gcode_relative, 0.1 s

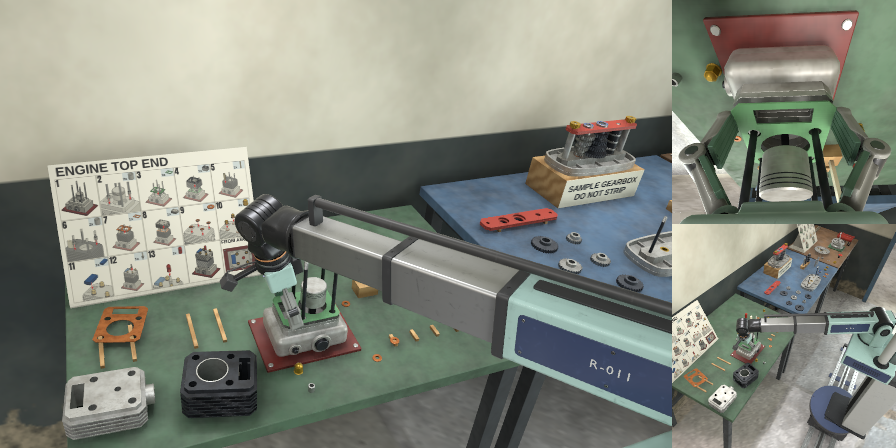R 719 318 84, 0 -25 -97, 100 1 0, 89. Base. Camera -109 606 850, 77 -35 -54, -36 -93 8

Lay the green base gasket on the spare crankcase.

G91 G1 X0.0 Y0.0 Z0.0 A0.0 B0.0 C0.0 S79.0
